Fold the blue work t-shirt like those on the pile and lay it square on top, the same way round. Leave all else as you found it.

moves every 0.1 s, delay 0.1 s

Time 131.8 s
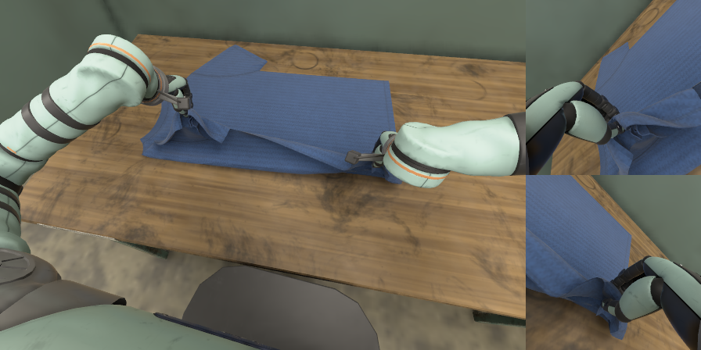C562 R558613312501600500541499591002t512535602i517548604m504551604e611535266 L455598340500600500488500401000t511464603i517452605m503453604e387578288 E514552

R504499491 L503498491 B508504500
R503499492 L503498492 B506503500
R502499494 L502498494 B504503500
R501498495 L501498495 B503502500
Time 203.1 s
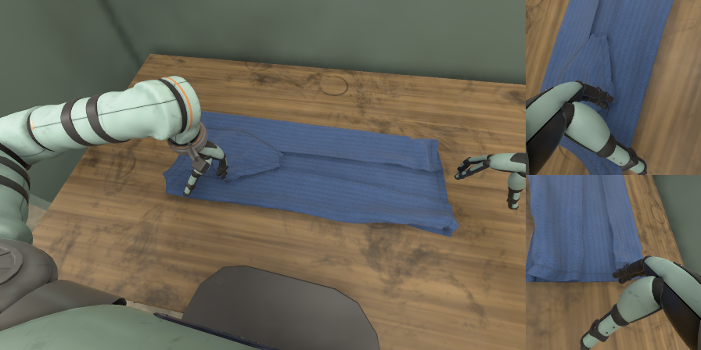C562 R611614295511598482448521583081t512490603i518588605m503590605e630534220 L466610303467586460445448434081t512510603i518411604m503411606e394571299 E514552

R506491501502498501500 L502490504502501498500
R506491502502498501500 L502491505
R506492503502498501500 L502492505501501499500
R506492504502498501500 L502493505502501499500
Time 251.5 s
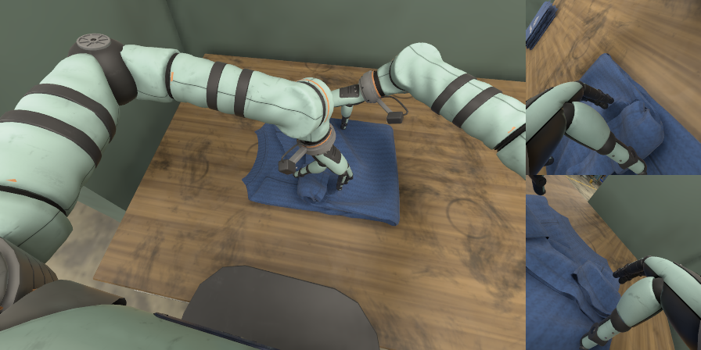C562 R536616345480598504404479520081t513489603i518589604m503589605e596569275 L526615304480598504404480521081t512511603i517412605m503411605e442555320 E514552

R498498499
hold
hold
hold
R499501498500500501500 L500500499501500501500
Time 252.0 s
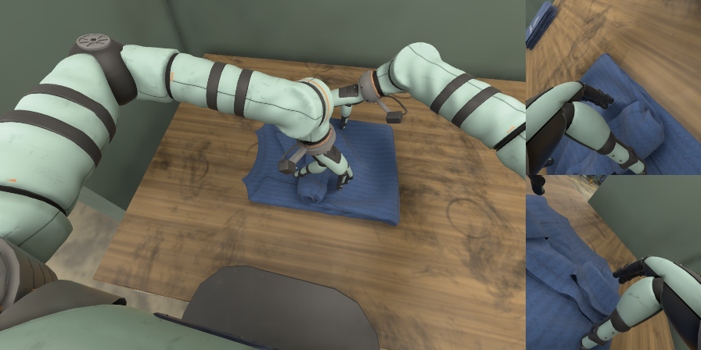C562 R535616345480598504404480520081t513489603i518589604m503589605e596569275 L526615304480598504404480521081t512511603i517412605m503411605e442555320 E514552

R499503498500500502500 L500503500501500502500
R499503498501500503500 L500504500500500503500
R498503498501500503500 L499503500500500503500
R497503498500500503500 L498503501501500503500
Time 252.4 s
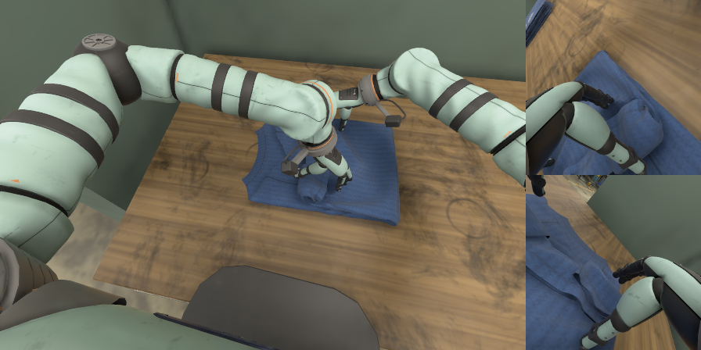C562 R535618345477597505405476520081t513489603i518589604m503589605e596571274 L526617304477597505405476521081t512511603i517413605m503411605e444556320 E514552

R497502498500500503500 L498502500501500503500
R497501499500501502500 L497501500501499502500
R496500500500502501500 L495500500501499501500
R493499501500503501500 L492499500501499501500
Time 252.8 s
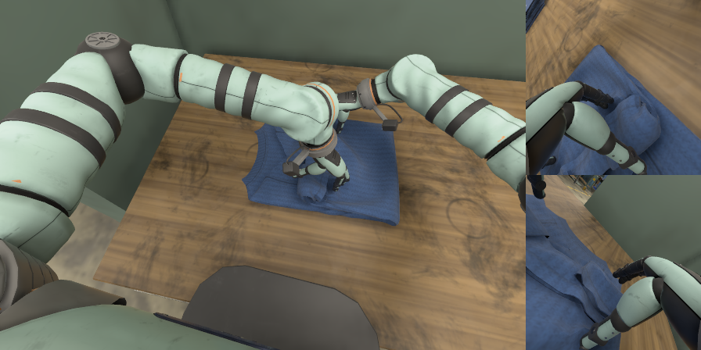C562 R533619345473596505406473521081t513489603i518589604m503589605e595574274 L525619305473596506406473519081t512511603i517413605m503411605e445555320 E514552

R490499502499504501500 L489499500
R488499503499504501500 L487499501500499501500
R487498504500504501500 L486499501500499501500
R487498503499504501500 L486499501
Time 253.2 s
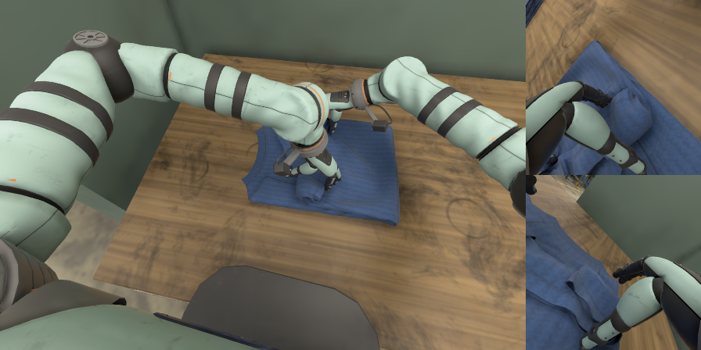C562 R529619347472596506408471527081t513489603i518589604m503589605e592574275 L520619306472596506406471518081t512511603i517412605m503411605e440554320 E514552

R488498503499504501500 L486499501501499501500
R488498503499504501500 L487499501
R488498502499504500500 L488499500500499501500
R489499502500504500500 L488498501
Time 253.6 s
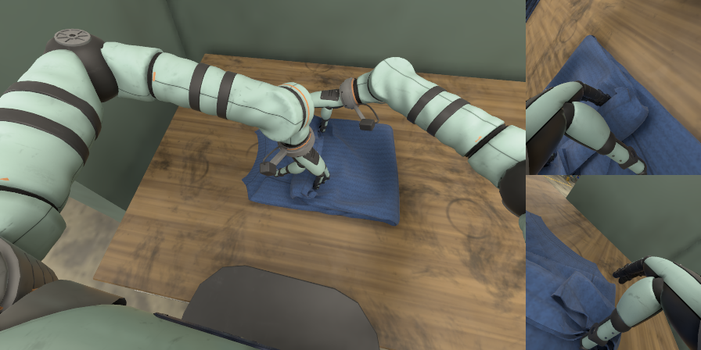C562 R524619349471596505410471533081t513489603i518589604m503589605e590574276 L515619307471596507406470517081t512511603i517412605m503411605e436554320 E514552

R489498502500504501500e494497504 L489498501500499500500
R489498503499504501500 L489498501501499500500
R490498502499503501500 L489499500501499501500
R491498502499503501500 L490499500
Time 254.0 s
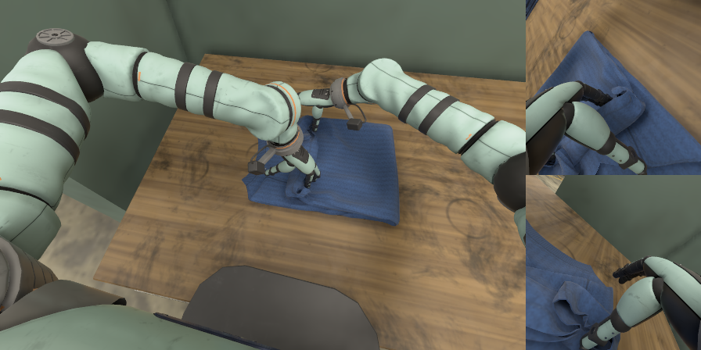C562 R519619351470595506413470538081t513489603i518589604m503589605e588573278 L510619308471595507406470515081t512511603i517412605m503410605e431553319 E514552

R491498502499503500500 L491498501500499500500
R491498501500503500500 L491498501
R492498501500503500500 L492498500
R492498501500503501500 L493498500500499501500
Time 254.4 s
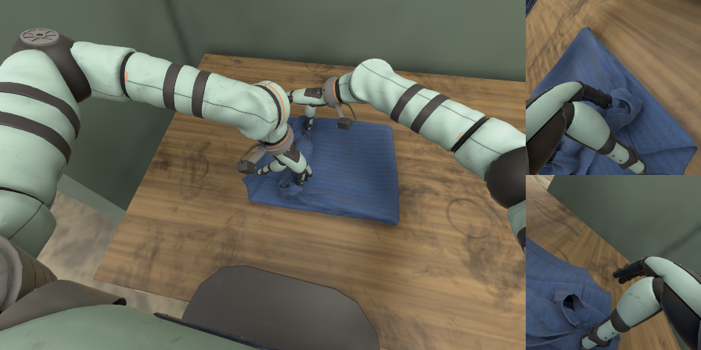C562 R515619352470595506414470543081t513489603i518589604m503589605e586573279 L506619308471595506406470514081t512511603i517412605m503410605e427552319 E514552

R494498501500502501500 L494498500
R497498500 L496498500
hold
L500499499
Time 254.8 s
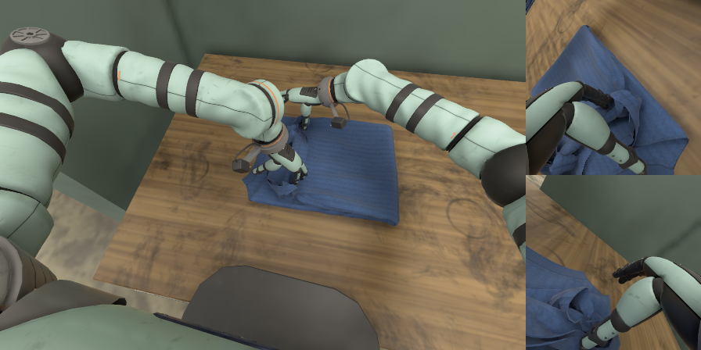C562 R513619353470595507416470545081t513489603i518589604m503589605e584573280 L504618309470595506406469513081t512511603i517412605m503410605e425552318 E514552

hold
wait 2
L500498499501500500500
hold
hold
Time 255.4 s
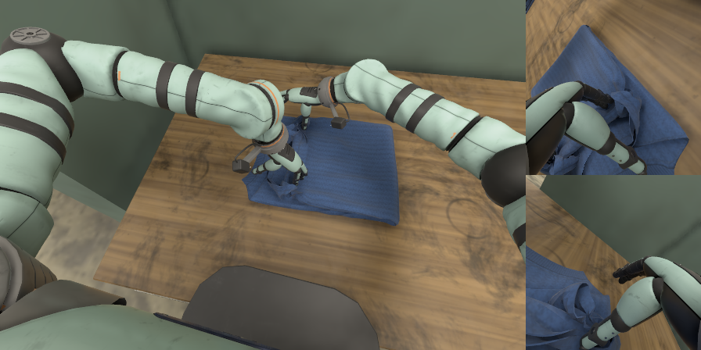C562 R513619353469595507416470545081t513489603i518589604m503589605e584573280 L504618309470595507406469513081t512511603i517412605m503410605e425551318 E514552

R498499500499501500500 L497499499
R495499501499503500500 L493500499
R492499502499503500500 L491500499500499500500
R491499502499503501500 L491499498
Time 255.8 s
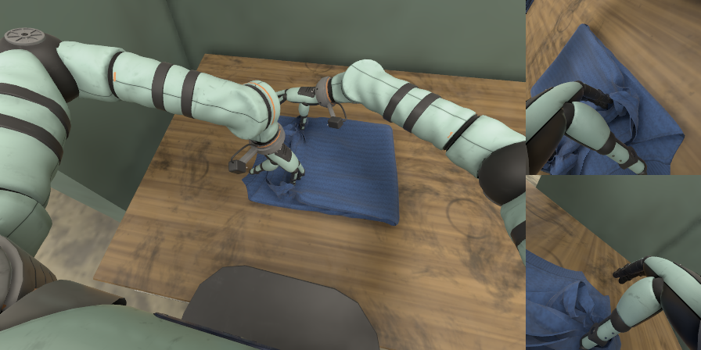C562 R512619354470595506417470547081t513489603i518589604m503589605e583572280 L502619309470595507406469513081t512511603i517412605m503410605e423551318 E514552

R492499503499503501500 L490499499500499501500
R492499503500504500500 L490500499501499501500
R491499503500504500500 L489500499501499501500
R490499503499504501500 L489499499500498501500
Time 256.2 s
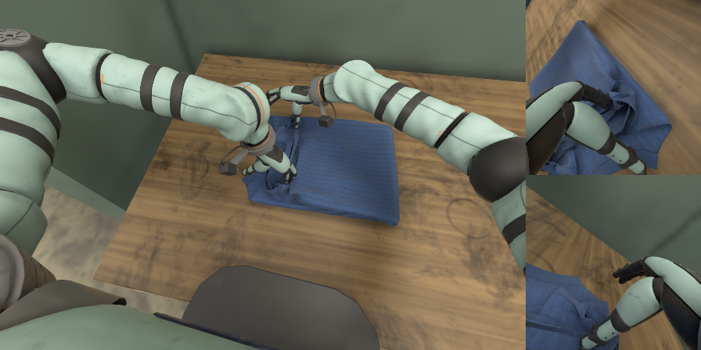C562 R508619356469595507420470552081t513489603i518589604m503589605e580572282 L497619309469595507406468511081t512511603i517412605m503410605e420551317 E514552

R490498503499504501500 L488499499
R491498503499504501500 L488499500501499500500
R490498503499505501500 L487499500501499501500
R490499504499505501500 L486499499
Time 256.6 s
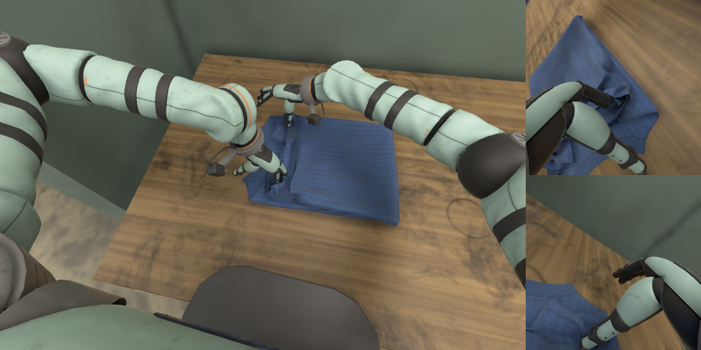C562 R504620358468595506424470557081t513489603i518589604m503589605e576572283 L492619309469595507406468509081t512511603i517412605m503410605e415550315 E514552

R490499504499505501500 L486499499500499501500
R490498504499505501500 L486499500
R490498504499505501500 L486498500501499501500
R489499503499504502500 L486498500501498501500
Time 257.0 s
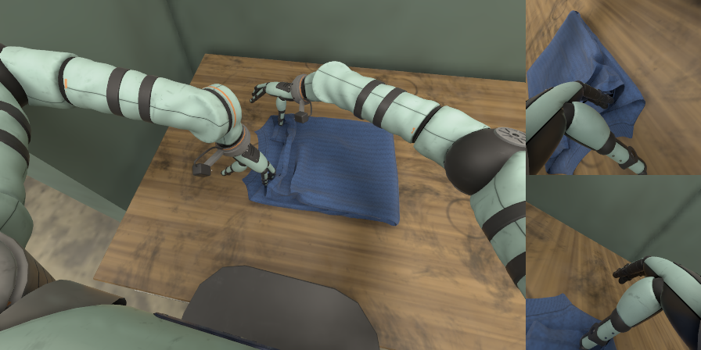C562 R498620361467594507429471564081t513489603i518589604m503589605e571570285 L485619310467594507406467507081t512511603i517412605m503410605e408549312 E514552

R490498503499505502500 L486499500
R499497495501499499500 L502498497500501499500
L504498496
hold
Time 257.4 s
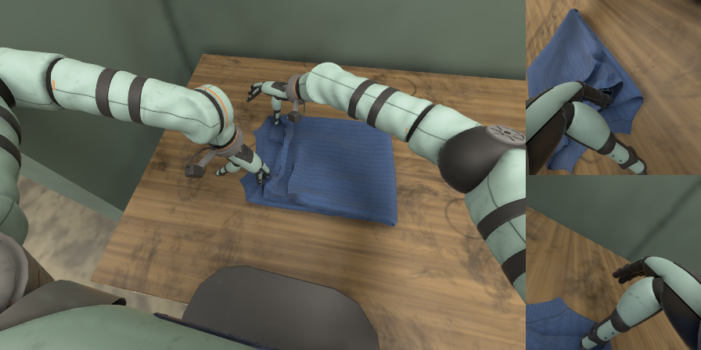C562 R497620361466594507430470565081t513489603i518589604m503589605e569570285 L484619309467594507406467507081t512511603i517413605m503410605e405548310 E514552

hold
R499499499 L499500501
hold
hold
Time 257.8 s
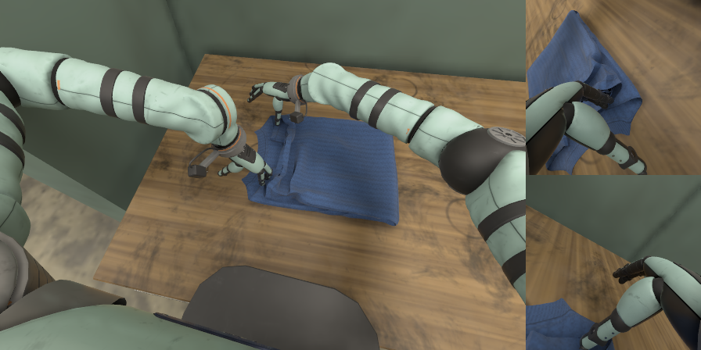C562 R498620361466594507430470565081t513489603i518589604m503589605e570571285 L484619310467594507406467507081t512511603i517413605m503410605e407549312 E514552

R498496499 L499498500500500501500
R497494499 L500496500501499502500
R496492500499501500500 L501494500501499502500
R497490500499502501500 L502492499501499503500
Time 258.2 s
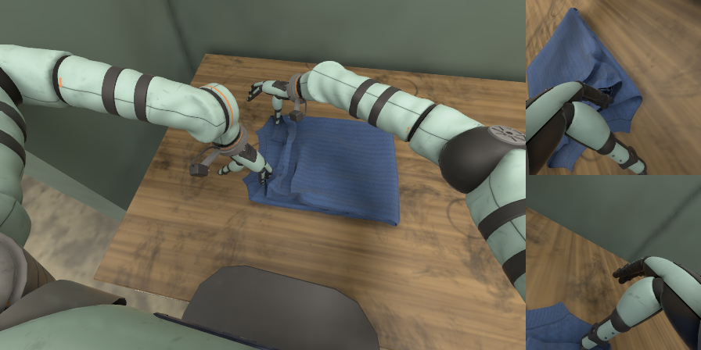C562 R497618361467594507430471565081t513489603i518589604m503589605e570570285 L485618310465594508407465506081t512511603i517413605m503410605e409548312 E514552

R497488499 L503490499501498504500
R498488498500502501500 L503489499502498504500
R499487499500501500500 L503488499502497504500
R500485499500500499500 L504487499502497504500
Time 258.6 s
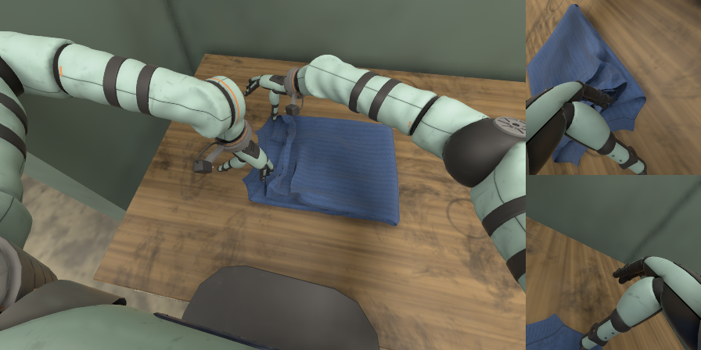C562 R496614362466594507432470567081t513489603i518589604m503589605e570566286 L485614310460591508409459502081t512511603i517413605m503410605e412544314 E514552

R503485498500499498500 L505486498502496502500
R505485497500498497500 L506485498502495500500
R506485496500498497500 L508485497502495499500
R508486496500498498500 L509485496502495499500
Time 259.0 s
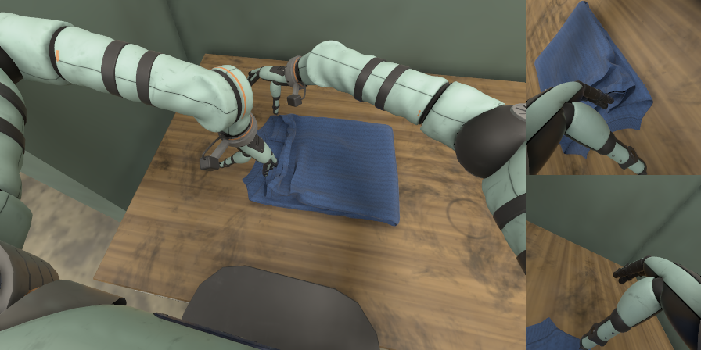C562 R498608361470595506429473566081t513489603i518589604m503589605e572562287 L488608310458590508409458494081t512511603i517413605m503410605e415540315 E514552

R509487496500498498500 L511486496502495498500
R510489495500498498500 L511487496502495498500
R510490495500498498500 L510488495502496499500
R509491496 L509489495502497499500
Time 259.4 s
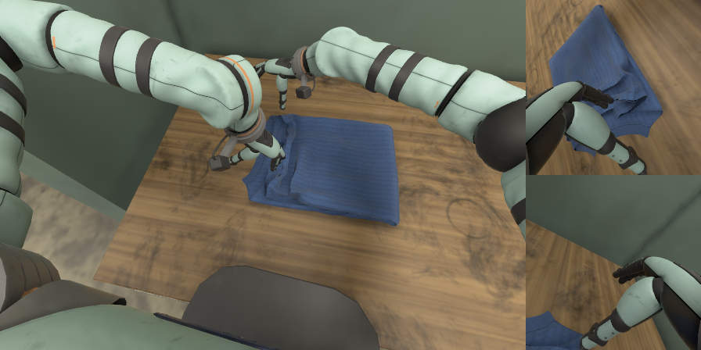C562 R501604360472596505427475564081t513489603i518589604m503589605e575559287 L492603308460591508409461487081t512511603i517413605m503410605e418537315 E514552

R507493497500499499500e504494500 L507492496501498499500
R506494497 L505494497501498500500
L503496498
hold
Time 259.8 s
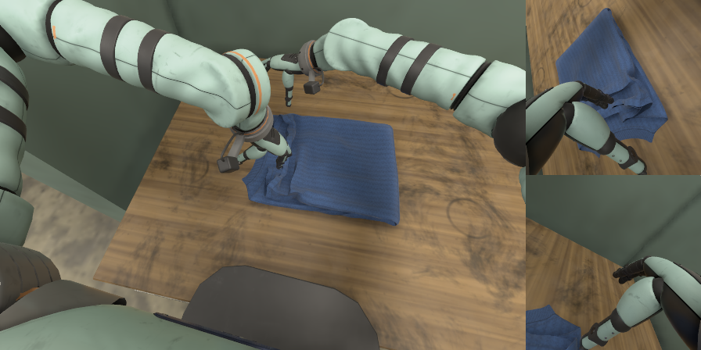C562 R504602359473596505426476563081t513489603i518589604m503589605e578556286 L494600307460591508409462483081t512511603i517413605m503410605e421534316 E514552

hold
hold
B500496499
B499486500
L502498499500500500500 B499472500
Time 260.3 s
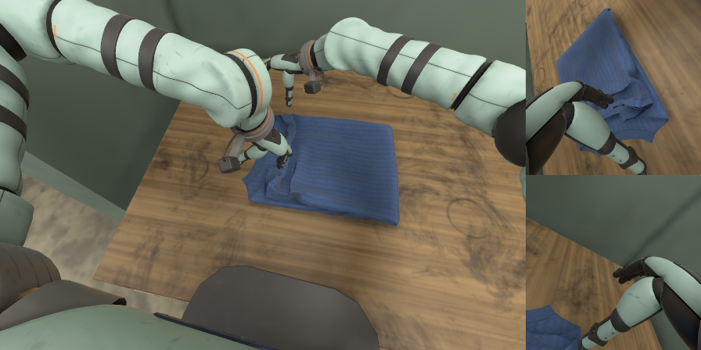C562 R504602359473596505426476563081t513489603i518589604m503589605e579556286 L495600307460591508409462484081t512511603i517413605m503410605e422534316 E514552

B499458500
L507498497 B498449500
B497444500
B498443500
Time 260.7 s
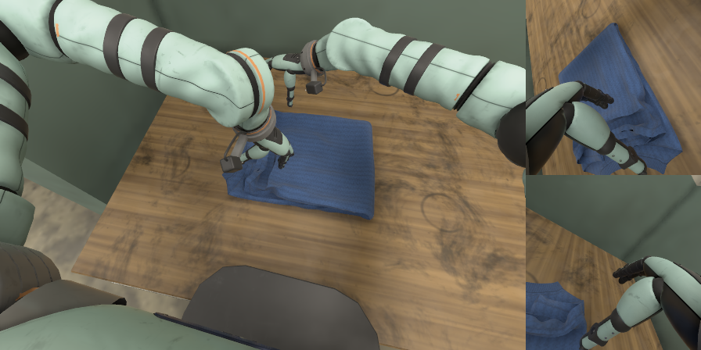C562 R505602359473596505426476563081t513489603i518589604m503589605e582556285 L495600307460591508409462484081t512511603i517413605m503410605e425534315 E514552

B498448500
B498457500
B499469500
B499484500
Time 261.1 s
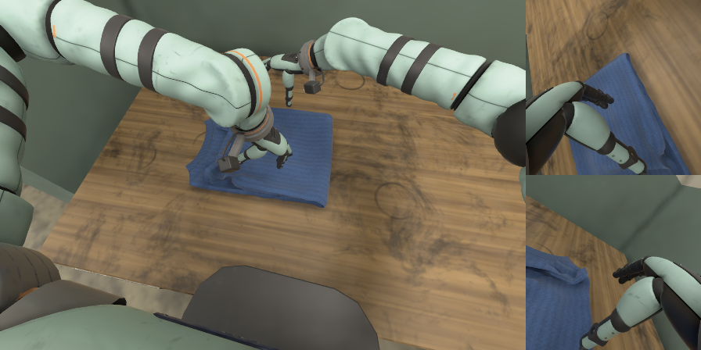C562 R503602359473596505426476563081t513489603i518589604m503589605e578556287 L494600307460591508409461484081t512511603i517413605m503410605e420534316 E514552

hold
hold
hold
hold
